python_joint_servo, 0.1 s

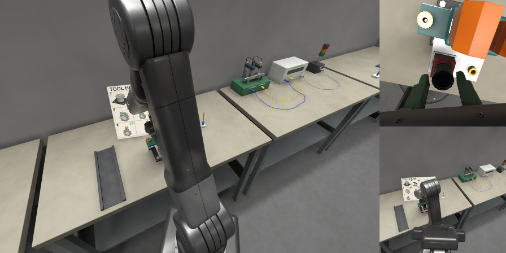R joints -40 29 102 0 48 168, 410 213 167, 0 0 -100, 79 -61 0, 41. Torso joints 539. Base. Camera -87 13 736, 72 10 -68, 14 -99 0
arm.servo_j([-0.705, 0.514, 1.787, 0.000, 0.836, 2.931])
arm.gripper.move(0.041)
torso.move(0.539)
base.move(0.000, 0.000, 0.000)

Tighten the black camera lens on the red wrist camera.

arm.servo_j([-0.709, 0.512, 1.792, -0.006, 0.827, 2.820])
arm.gripper.move(0.047)
